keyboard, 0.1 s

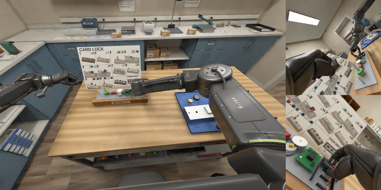R -50 474 479, -4 96 27, -11 -27 96, 19, tips 12 23 104, 20 57 106, 5 54 105, -9 35 49, -18 34 45. L -364 377 434, 59 73 34, -67 68 -30, 0, tips 29 -54 85, 17 -35 54, 4 -34 54, -8 -32 49, -19 -32 46. Base. Head -5 48. Camera 547, 0 75 67, 100 0 0

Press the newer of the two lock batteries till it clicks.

R> r2 k2 l1
